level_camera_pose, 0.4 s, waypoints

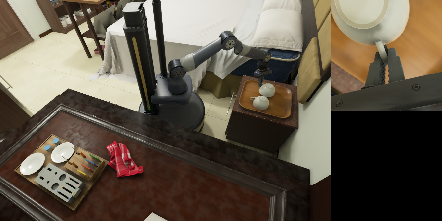R 663 943 1039, 11 97 -23, -88 0 -47, 8. Base. Camera 996, -6 75 65, 100 8 0
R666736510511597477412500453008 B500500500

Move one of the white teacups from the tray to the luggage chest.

R665719509512596476411500454000
